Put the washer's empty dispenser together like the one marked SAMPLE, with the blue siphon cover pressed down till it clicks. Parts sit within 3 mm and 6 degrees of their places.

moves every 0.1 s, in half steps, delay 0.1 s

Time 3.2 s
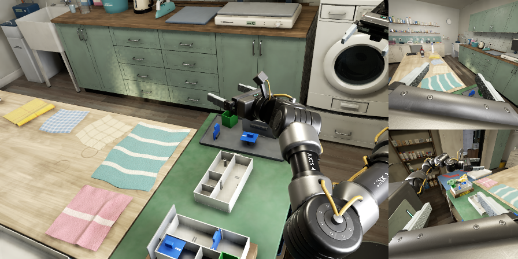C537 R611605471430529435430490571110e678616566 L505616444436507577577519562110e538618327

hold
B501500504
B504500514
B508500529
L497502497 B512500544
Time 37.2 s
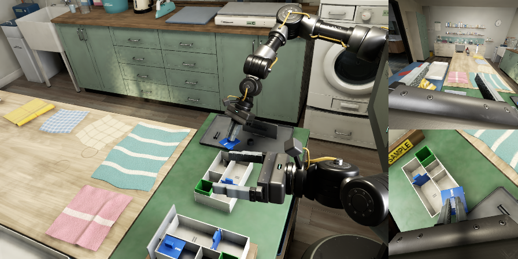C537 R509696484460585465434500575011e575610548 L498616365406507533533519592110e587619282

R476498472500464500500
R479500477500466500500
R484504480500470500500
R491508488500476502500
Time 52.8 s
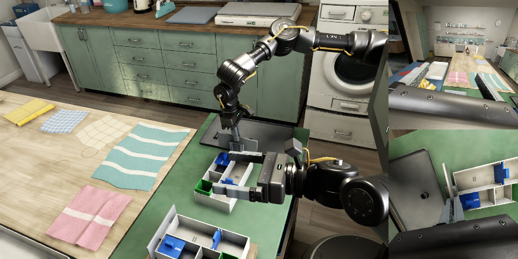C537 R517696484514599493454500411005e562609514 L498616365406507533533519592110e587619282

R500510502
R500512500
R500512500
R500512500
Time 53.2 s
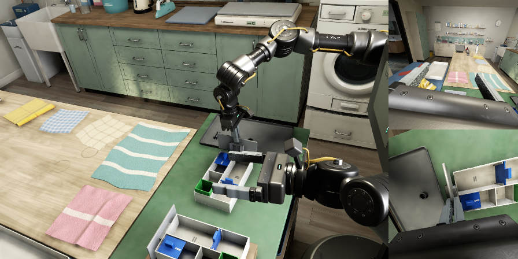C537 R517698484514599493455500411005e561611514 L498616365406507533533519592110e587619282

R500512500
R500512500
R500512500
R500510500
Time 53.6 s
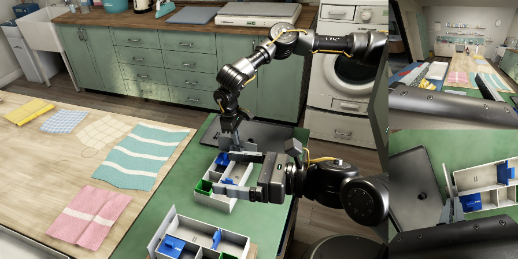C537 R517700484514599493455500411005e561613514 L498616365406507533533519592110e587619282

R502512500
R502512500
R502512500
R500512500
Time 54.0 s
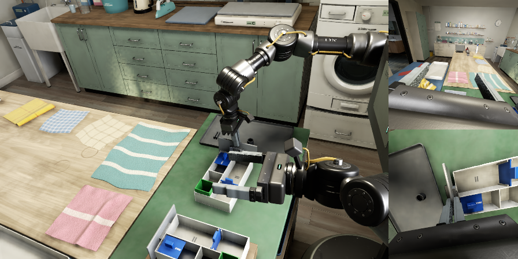C537 R517703484514599493455500411005e561614514 L498616365406507533533519592110e587619282

R500512500
R500512500
R500510500
R500510500
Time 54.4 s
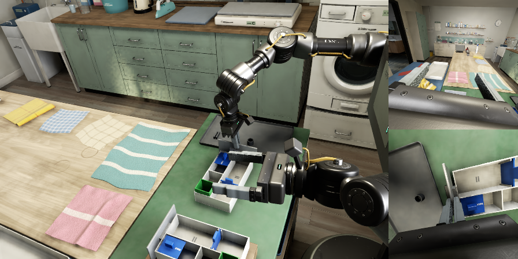C537 R517705484514599493455500411005e560616513 L498616365406507533533519592110e587619282

R500512500
R500512500
R500512500
R500510500
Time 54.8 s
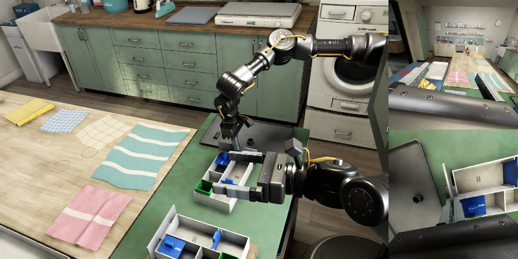C537 R517708484514599493455500411005e560618513 L498616365406507533533519592110e587619282

R502512500
R502510500
hold
R500502500
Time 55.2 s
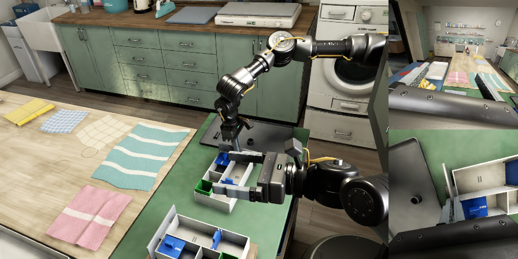C537 R517710484514599493455500411005e560619513 L498616365406507533533519592110e587619282

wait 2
R500502500500500500540
R500502500500500500540
R500502500500500500540
R500502500500500500540
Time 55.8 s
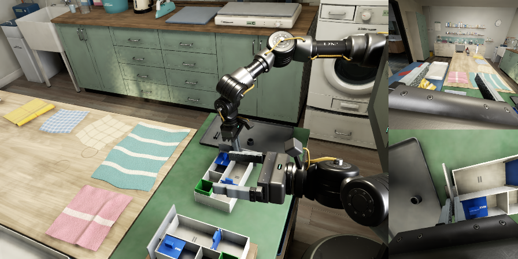C537 R517710484514599493455500411015e560619513 L498616365406507533533519592110e587619282

R500500500500500500540
R500500500500500500534
hold
hold
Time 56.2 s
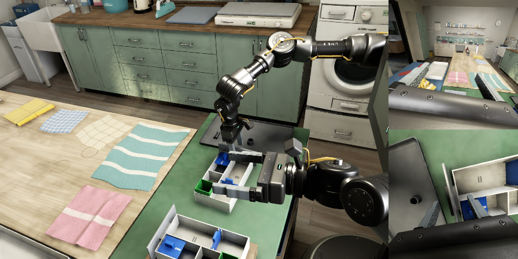C537 R517710484514599493455500411070e560620513 L498616365406507533533519592110e587619282

R500496500
R500484500e501480504
R502464500
R504438501
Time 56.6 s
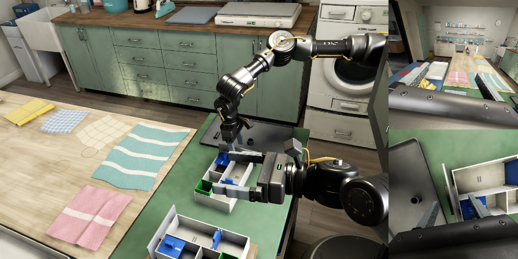C537 R517707483514599493455500411070e560616513 L498616365406507533533519592110e587619282

R512418503
R528402504
R544396504500500500500e527420545
R550398505
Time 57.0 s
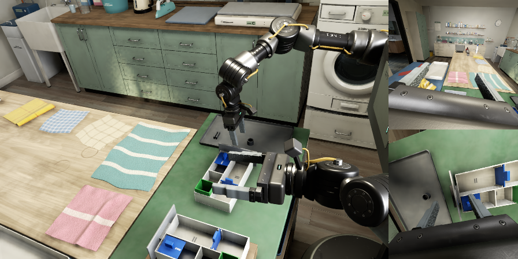C537 R522689484514599493455500411070e564604519 L498616365406507533533519592110e587619282

R548414505e526448541
R536440504e517478533
R522464501e508496520
R510484500
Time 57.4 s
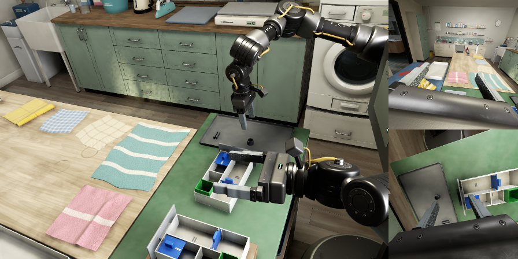C537 R529677485513599493455500411070e567597525 L499616365406507533533519592110e587619282

R504494501
hold
hold
hold
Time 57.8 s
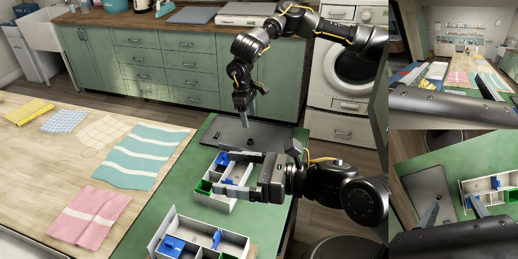C537 R530675485514599493455500411070e568597526 L498616365406507533533519592110e587619282

hold
hold
hold
hold
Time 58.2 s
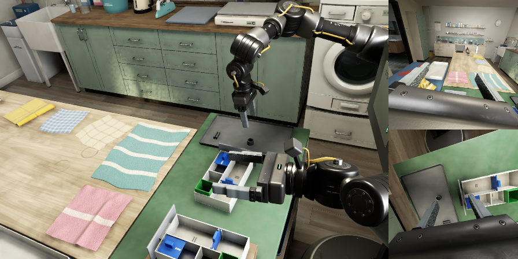C537 R529675485514599493455500411070e568597526 L498616365406507533533519592110e587619282

hold
hold
hold
hold
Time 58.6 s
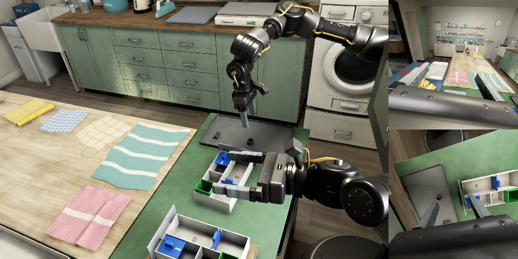C537 R530675485514599493455500411070e568597526 L498616365406507533533519592110e587619282

done
